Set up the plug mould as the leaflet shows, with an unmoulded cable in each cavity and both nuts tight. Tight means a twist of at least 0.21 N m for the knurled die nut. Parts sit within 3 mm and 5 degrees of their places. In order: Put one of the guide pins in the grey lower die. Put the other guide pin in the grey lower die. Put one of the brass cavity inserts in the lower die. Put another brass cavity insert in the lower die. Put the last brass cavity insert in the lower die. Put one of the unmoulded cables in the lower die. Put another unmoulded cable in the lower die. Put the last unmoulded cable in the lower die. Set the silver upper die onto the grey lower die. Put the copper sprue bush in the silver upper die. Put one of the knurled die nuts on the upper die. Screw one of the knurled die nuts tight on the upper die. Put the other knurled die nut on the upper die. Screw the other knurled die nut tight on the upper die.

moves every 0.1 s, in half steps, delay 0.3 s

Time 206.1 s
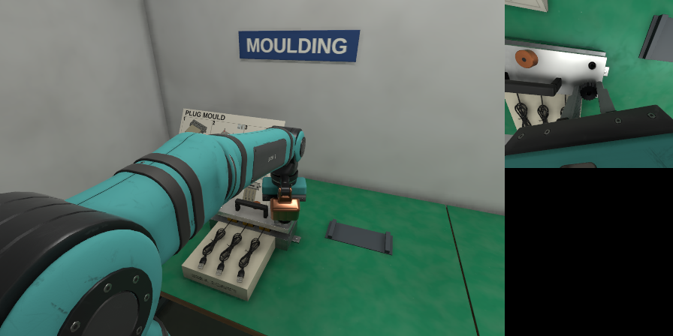C529 R516627404500600500599500486028

hold
hold
R500498498500500502515
R500498498500500502512
hold
hold
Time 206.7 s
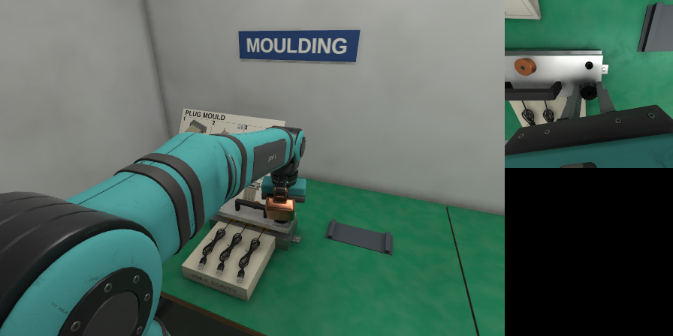C529 R516627404500600500598500480028

hold
hold
R500498498500490500500
R500498498500476498500
R500498498500448498500
R500498498500420500500
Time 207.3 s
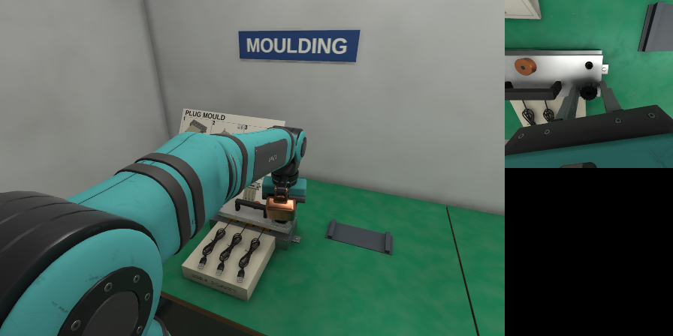C529 R516627404500600500598500480040

R500498498500392500500
R500498498500374500500
R500498500500362500500
R498498499500356500500
R498498499500354500500
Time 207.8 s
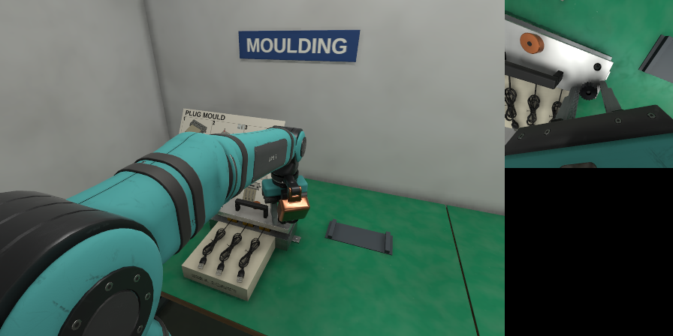C529 R516627403500600500597500524040

R498498499501354498500
R500498497502354499500
R501498497502354499500
R499498498500354500500
R500498498500354500500
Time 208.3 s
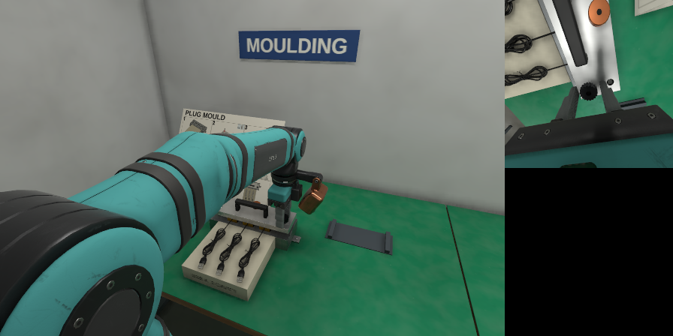C529 R516627404500600500536500593040

R498498498500354500500
R499498497500354500500
R499498497500354500500
R500498497500354500500
R499498498500352500500
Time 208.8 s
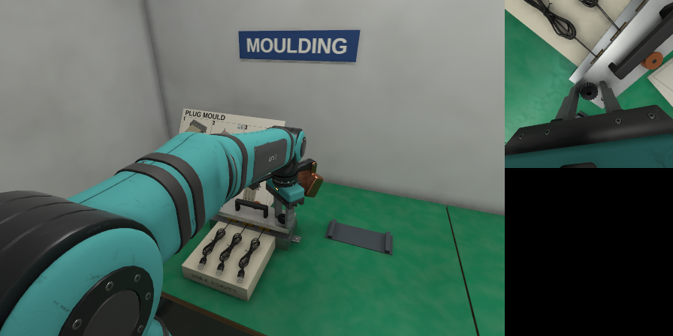C529 R516627404500600500443500582040

R499498498500352500500
R499498498500354500500
R500498498500354500500
R500496498500354500500
R501496498500354500500
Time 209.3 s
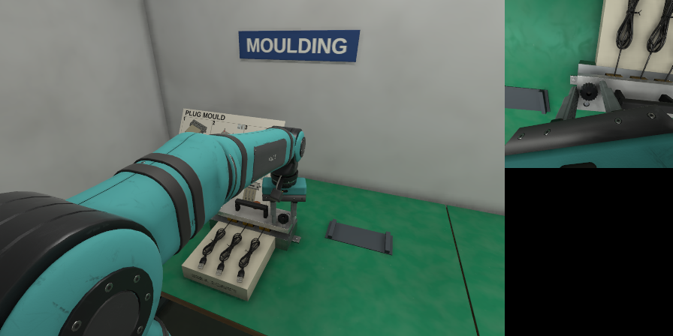C529 R516627404501600500400501498040

R500498500500354500500
R500498500500354500500
R499498498500354500500
R499498498500352500500
R499498498498352501500
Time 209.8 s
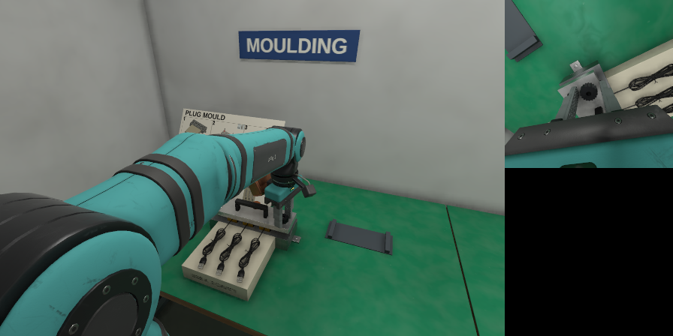C529 R516627404501600500445501416040

R500498498498354500500
R500498500498364500500
R499498497500380500500
R498498499500406500500
R498498499500434500500
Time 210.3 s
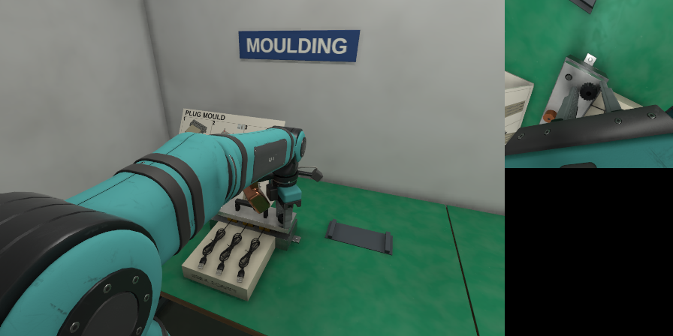C529 R516627404500600500539500408040

R499498499500460500500
hold
hold
hold
hold
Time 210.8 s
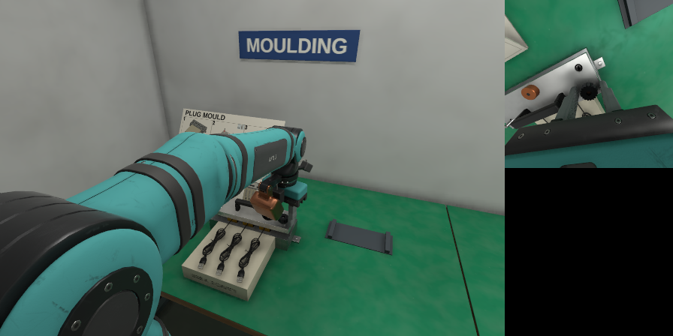C529 R516627404500600500581500441040

hold
R500498497500500500495
hold
R500498497500500500495
hold
R499498498502500499495
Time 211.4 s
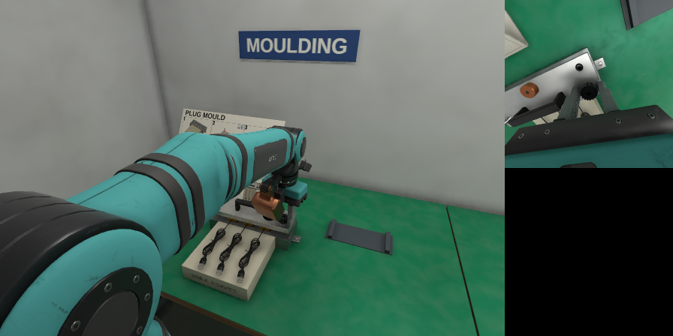C529 R516627403500600500582500442035

hold
hold
R499498498500500500500
R500498497500500500495
hold
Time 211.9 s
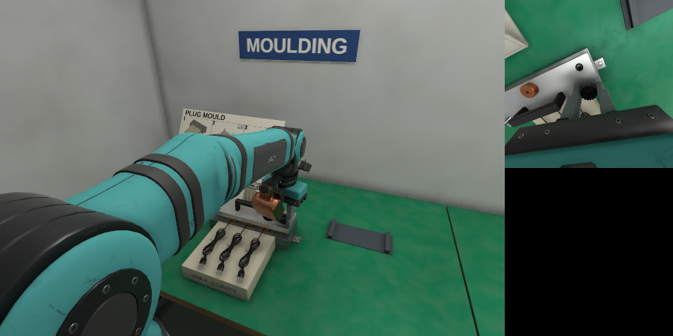C529 R516627404500600501582500442029

hold
R502498499500510500500
R502498499500524500500
R502498499500550500500
R502498499500576500500
R502498499500602500500
R501498499500620500500
R501498498500630500500
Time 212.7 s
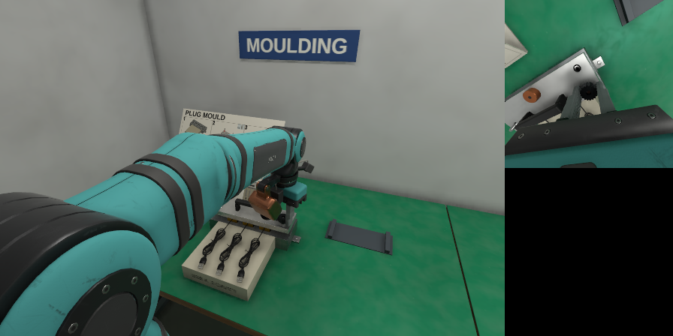C529 R516627404500600501568500427028

R501498498500636500500
R501498498500638500500
R502498498500640500500
R502498498500640500500
R501500498500640500500
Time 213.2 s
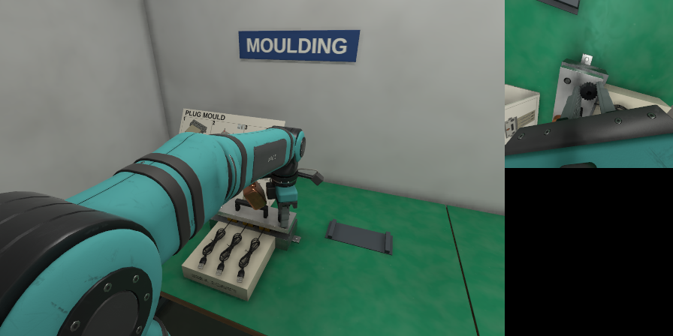C529 R516627404500600500491500400028

R501500497502638499500
R500500497502638499500
R501500499501640499500
R500500500500640500500
R500500500502638501500
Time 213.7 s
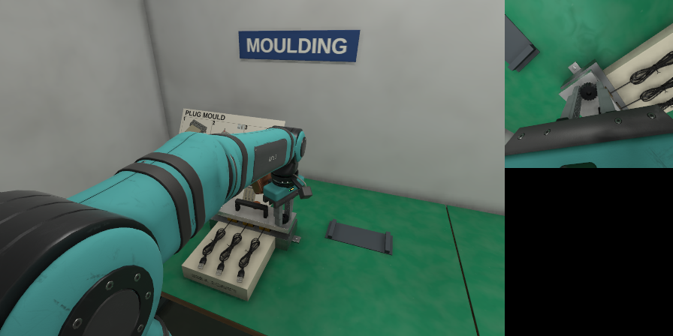C529 R516627404500600500421500439028

R500500500502636500500
R500500500502628500505
R500498500500614500500
R500500500500590500500
R502500499500564500500
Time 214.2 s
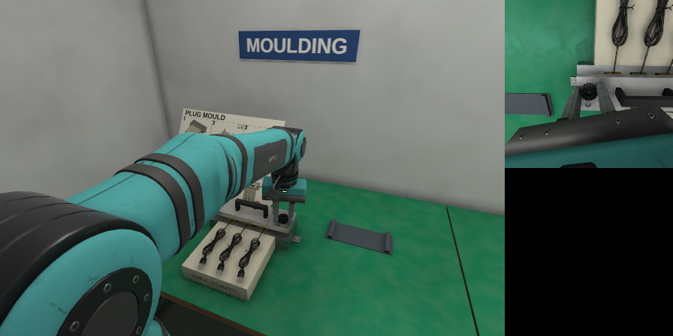C529 R516627404500600500406500534028

R502500499500538500500
hold
hold
hold
hold
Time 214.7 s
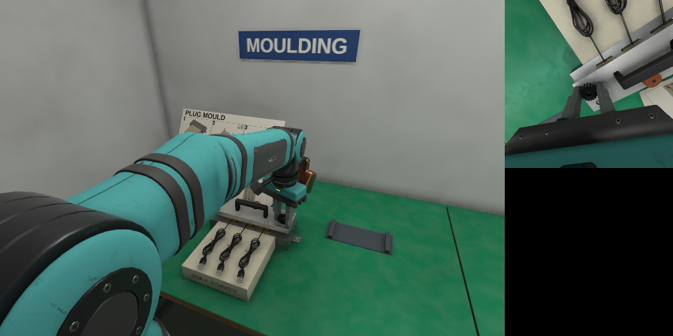C529 R516627404500600500429500570028

hold
R501500499500510500500
R501500499500522500500
R501500499500548500500
R501500499500572500500
R501500498500598500500
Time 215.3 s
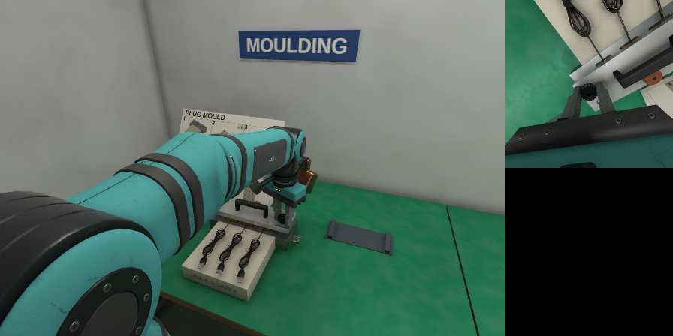C529 R516627404500600500433500574028

R501500498500616500500
R503500499500628500500
R502500499500634500500
R502500498500636500500
R502500498500636500500
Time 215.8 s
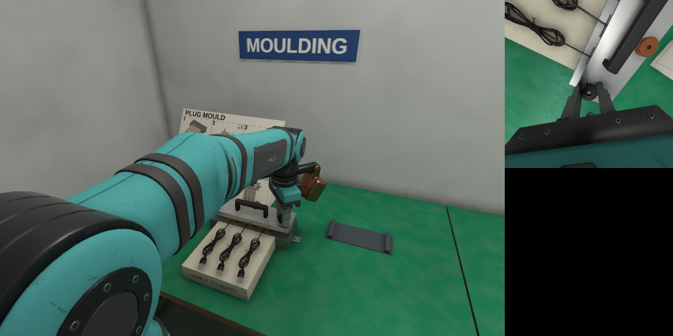C529 R516627404500600500489500599028

R501500498500636500500
R501500497500636500500
R500500497500636500500
R501500496500636500500
R502500497500628500500
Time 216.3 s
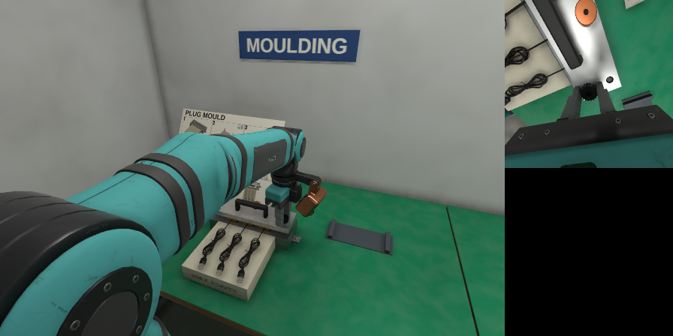C529 R516627404500600500571500570028

R502500496500614500500
R501500496500588500500
R500500496500562500500
R500500496500536500500
hold
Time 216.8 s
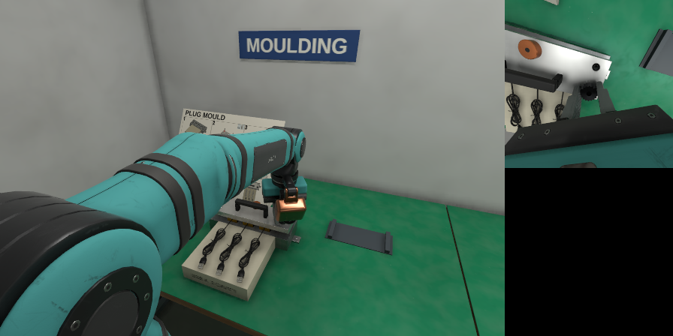C529 R516627404500600501600500496028

hold
hold
hold
hold
R499498496500500500514
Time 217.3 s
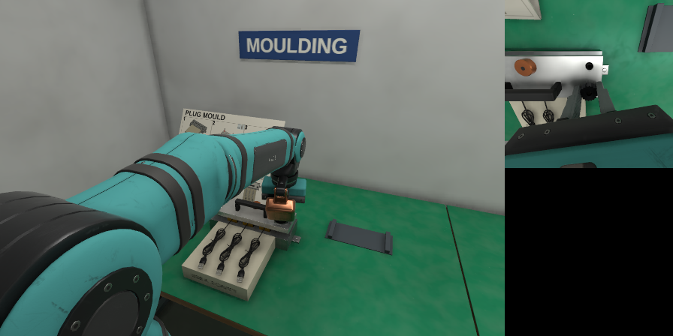C529 R516627404500600501598500480028

R499498496500500500512
hold
hold
hold
hold
R500498498500488500500
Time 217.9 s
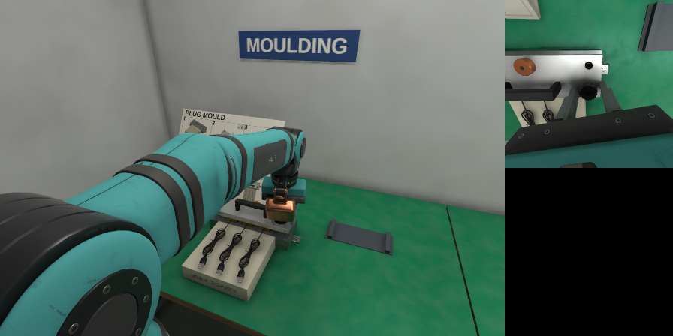C529 R516627403500600501598500480040

R500498498500474500500
R500498498500448500500
R500498498500422500500
R500496498500394500500
R500496500500374500500
R500496500500362500500
R500498500501356498500
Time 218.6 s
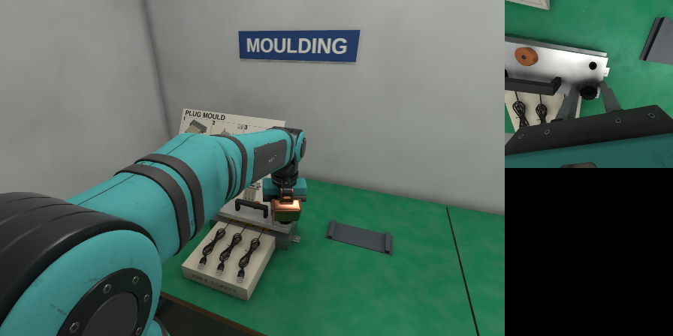C529 R516627403500600500600500502040

R499498497501354498500
R500498497501354498500
R499498498500354500500
R499498498500354500500
R499498498500352500500
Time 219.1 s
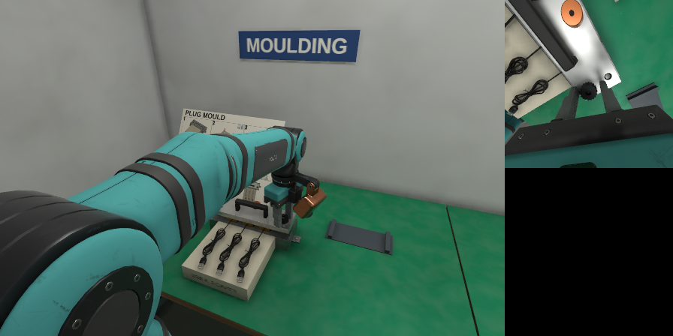C529 R516627404500600500562500579040

R500498498500352498500
R500498498500354498500
R499498497501354498500
R499498497500354500500
R498498499500354500500
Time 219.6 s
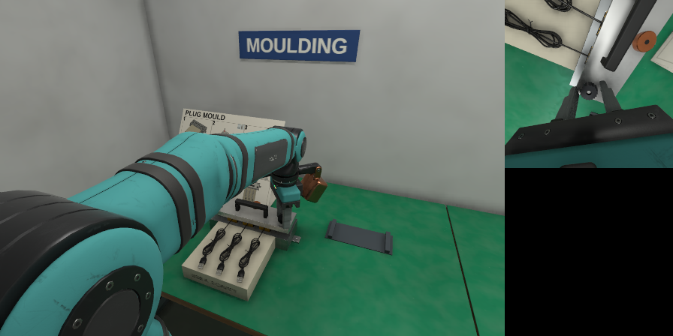C529 R516627404500600500469500595040

R500498500500354500500
R500498500500354500500
R499498498500354500500
R500500498500354500500
R500500496500352500500
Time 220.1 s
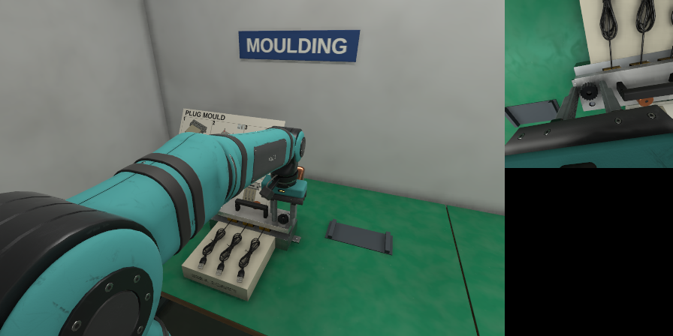C529 R516627404501600500404501528040

R501498498500352500500
R499498497500354500500
R498496499500354500500
R499498498498354501500
R499498498498354501500
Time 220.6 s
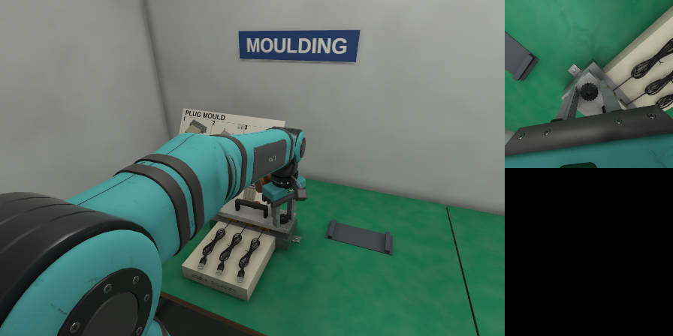C529 R516627404501600501423501436040

R499498498498354501500
R500498498500356500500
R500498498500364498500
R500498500501378498500
R498498499500404500500
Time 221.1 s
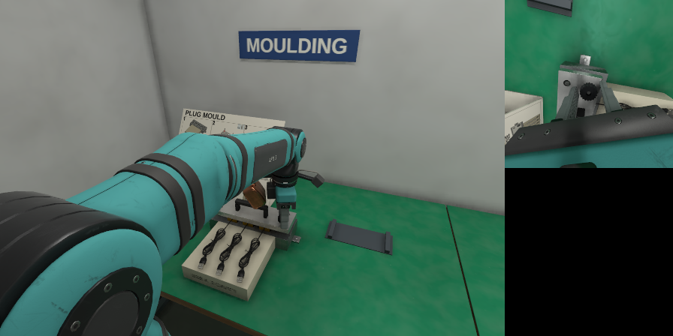C529 R516627404500600500510500401040

R498498499500432500500
R499498499500460500500
hold
hold
hold
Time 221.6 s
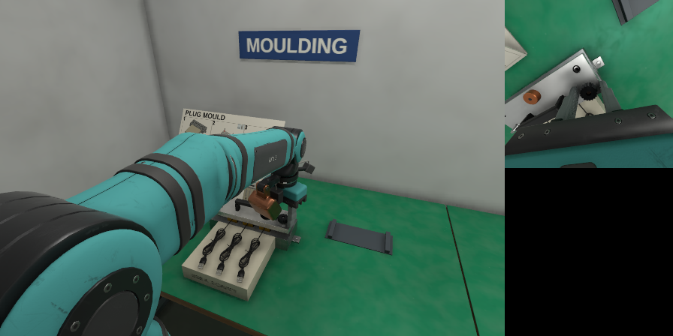C529 R516627404500600501576500435040

hold
hold
R500498497500500500495
hold
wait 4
R499498498500500500495
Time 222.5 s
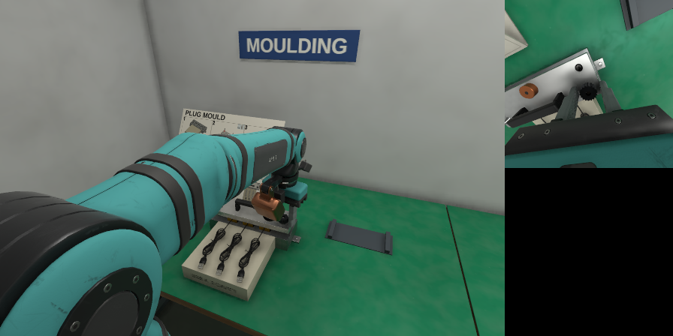C529 R516627403500600500582500442040

hold
R499498498500500500495
hold
hold
hold
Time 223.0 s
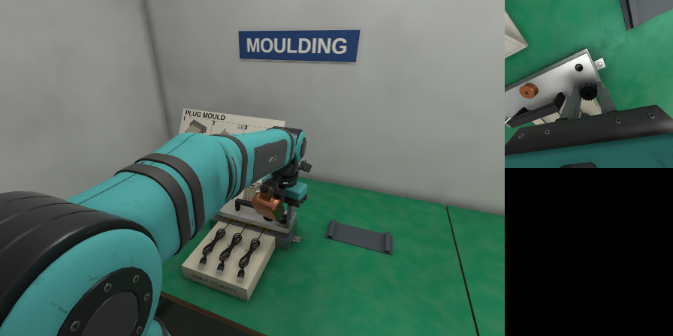C529 R516627404500600500582500442029

R500498497500500500495
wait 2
R500496497500508500500
R500496497500518500500
R500496497500536500500
R500498497500554500500
R502498499500572500500
R501498499500584500500
R501498498500592500500
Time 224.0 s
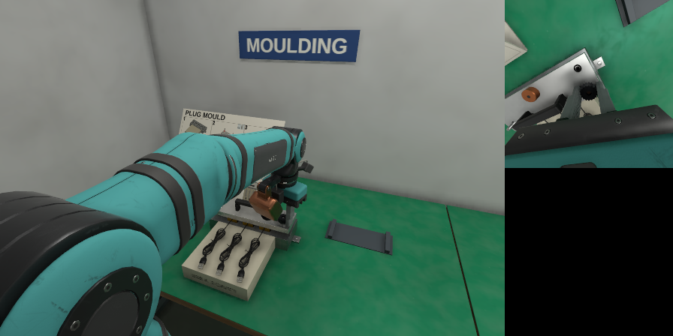C529 R516627404500600500572500431028

R501498498500596500500
R501498498500598500500
R501498498500598500500
R500498498500592500500
R500498498500584500500
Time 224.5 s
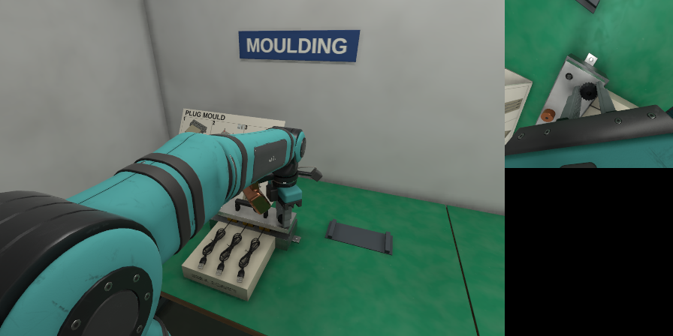C529 R516627404500600500522500402028

R500498498500564500500
R500498498500546500500
R501498498500528500500
hold
hold
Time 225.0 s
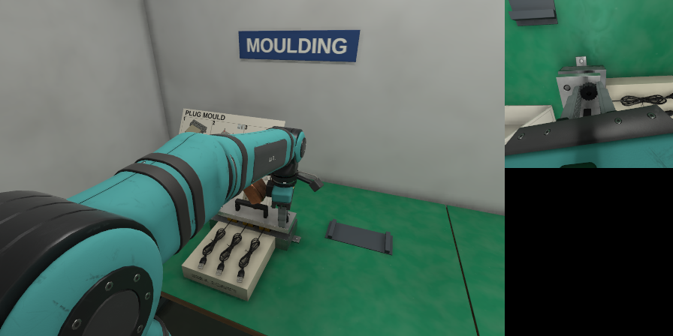C529 R516627404500600500473500404028

hold
hold
hold
R499498498500524500500
R499498498500548500500
R499498498500568500500
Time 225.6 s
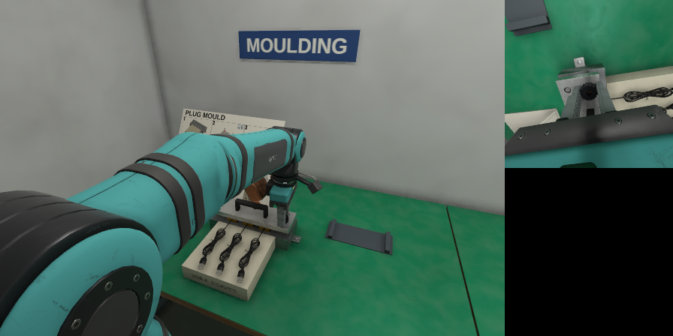C529 R516627404500600500465500406028

R501498497500572500500
R501498497500556500500
hold
hold
hold
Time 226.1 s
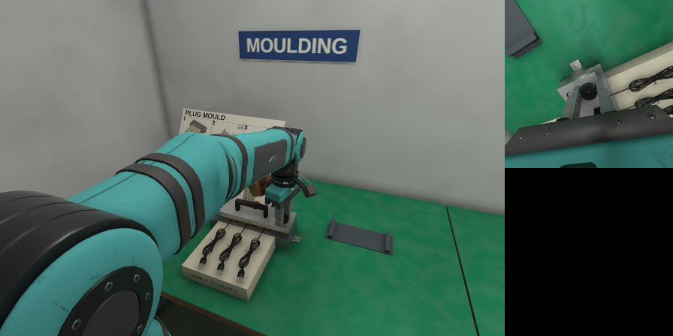C529 R516627404500600500436500423028

hold
hold
R501498499500524500500
R501498499500548500500
R501498499500568500500
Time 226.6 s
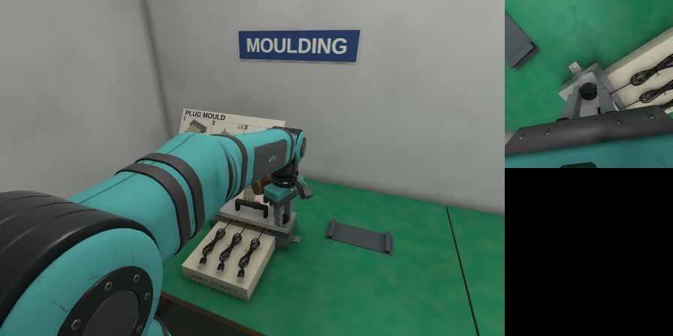C529 R516627404500600500429500430028

R501498498500572500500
R501498498500556500500
hold
hold
hold
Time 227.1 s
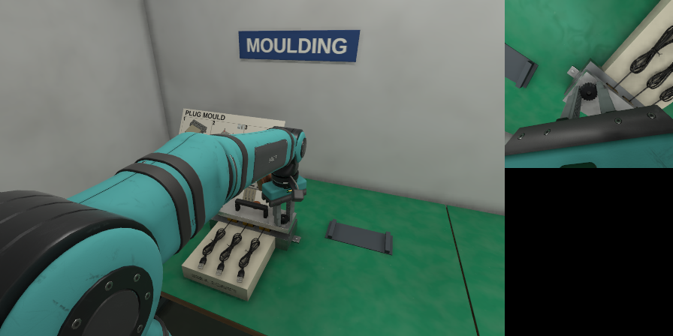C529 R516627404500600500408500460028

R500498500501502498505
hold
hold
hold
hold
R500498500500524500500
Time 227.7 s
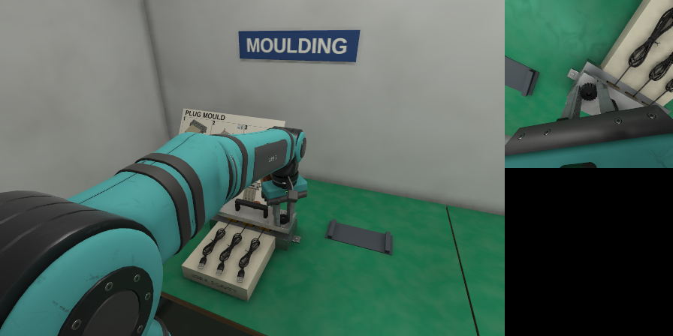C529 R516627404500600500406500466028

R500498500500548500500
R500498500500570500500
R500498500502574500500
R500498498502558500500
hold
R500498498500516500505
hold
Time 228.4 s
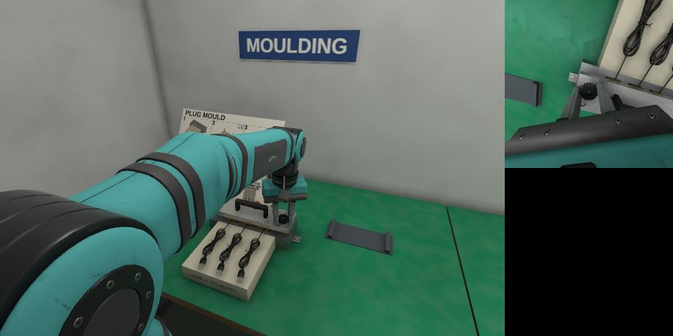C529 R516627404500600500400500494029

hold
R500498498500500498505
hold
hold
R500498498500500500500
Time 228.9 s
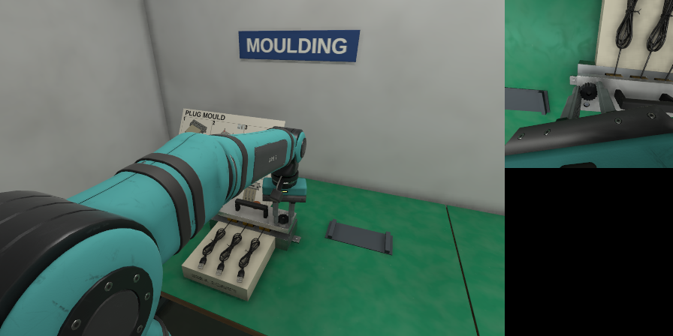C529 R516627404500600500400500509029

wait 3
R500498498500524500500
R500498498500548500500
R500498498500570500500
R500498498500574500500
R499498498500556500500
R499498498500534500500
hold
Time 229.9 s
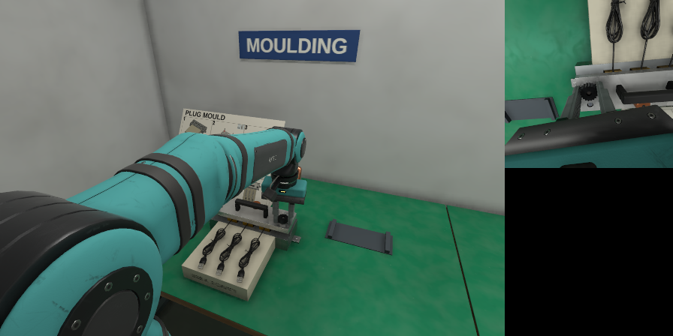C529 R516627404500600500407500537029

hold
hold
hold
R502498499502502499490
R502498499502504499500
